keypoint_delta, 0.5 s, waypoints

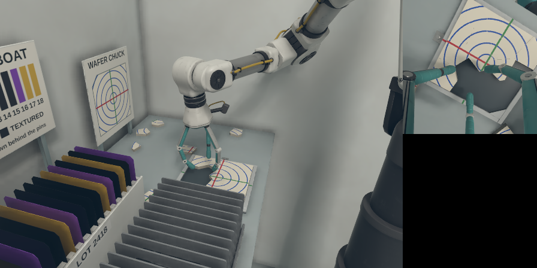R 18 490 738, 15 99 6, -30 10 -95, 63, tips 0 -38 200, 33 19 200, -33 19 200. Base. Camera 1337, 1 47 88, 100 -1 0

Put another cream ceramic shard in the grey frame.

R481499564547503432425502559t500500500i500500500m500500501 B500500500
